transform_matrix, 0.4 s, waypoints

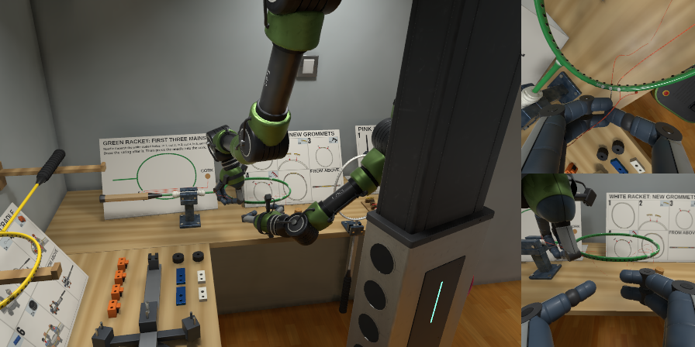R 414 97 911, 92 -30 -24, -28 -95 10, 29, tips 0 -23 130, 12 22 131, -12 22 131. L 531 164 896, 20 7 -98, -87 -44 -21, 0, tips 0 4 128, 12 -4 131, -12 -4 130. Base. Camera -555 660 1561, 79 -45 -42, -49 -87 3
right matrix: 0.257 -0.283 0.924 0.414 0.023 -0.954 -0.298 0.097 0.966 0.097 -0.239 0.911; gripper: 0.029; thumb: 0.000 -0.023 0.130; index: 0.012 0.022 0.131; middle: -0.012 0.022 0.131
left matrix: 0.446 -0.873 0.197 0.531 -0.894 -0.441 0.071 0.164 0.025 -0.208 -0.978 0.896; gripper: 0.000; thumb: 0.000 0.004 0.128; index: 0.012 -0.004 0.131; middle: -0.012 -0.004 0.130
base: 0.000 0.000 0.000

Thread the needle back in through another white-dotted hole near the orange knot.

right matrix: 0.257 -0.283 0.924 0.414 0.022 -0.954 -0.298 0.097 0.966 0.097 -0.239 0.911; thumb: 0.000 -0.024 0.129; index: 0.012 0.022 0.130; middle: -0.012 0.022 0.130
left matrix: 0.441 -0.874 0.203 0.532 -0.896 -0.439 0.058 0.163 0.038 -0.208 -0.977 0.896; thumb: 0.000 -0.001 0.125; index: 0.012 0.002 0.128; middle: -0.012 0.001 0.127
